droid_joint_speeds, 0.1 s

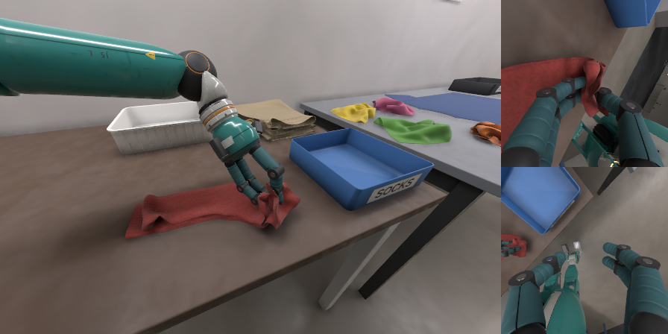R joints 114 86 -95 108 -68 86 -37, 415 -316 281, 0 1 -100, -20 -98 -1, 55, tips 0 -37 145, 12 35 147, -12 35 147. L joints 67 41 -67 85 -70 66 -74, 410 9 44, -32 -58 -75, -36 -66 66, 2, tips 0 16 147, 12 -4 146, -12 -3 147. Torso joints 484. Base. Head 8 35. Camera 195 12 257, 81 11 -57, 14 -99 0

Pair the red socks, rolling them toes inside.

[0.00, 0.00, 0.00, 0.00, 0.00, 0.00, 0.00, 0.56, 0.000, 0.000, 0.000, 0.000, 0.000, 0.000, 0.000, 0.000, 0.000, -0.32, -0.06, 0.30, -0.43, 0.51, 0.19, -0.68, 1.00, 0.000, 0.000, 0.000, 0.000, 0.000, 0.000, 0.000, 0.000, 0.000, 0.000, 0.000, 0.000, 0.00, 0.00, 0.00]
